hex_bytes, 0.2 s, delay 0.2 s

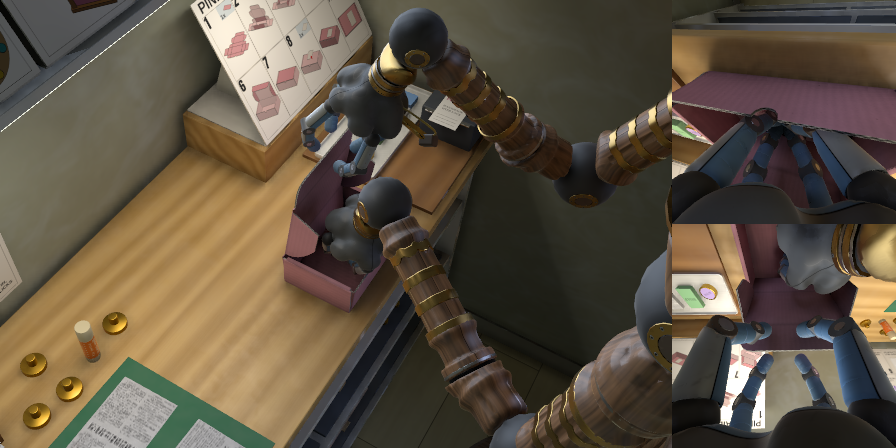R 35 935 958, -37 91 18, -91 -31 -28, 56, tips 0 -38 179, 38 0 179, 0 38 179, -38 0 179. L 65 1160 911, -15 91 39, 21 42 -88, 0, tips 0 6 179, 9 -3 180, 0 -12 180, -10 -2 180. Base. Camera 1983, 3 77 64, 100 -4 0

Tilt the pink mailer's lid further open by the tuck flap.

7F98008028097F7803B6A8008008008008008008008008008008008008037FD802800800800FFF800800800800800800800800800800800800800800800
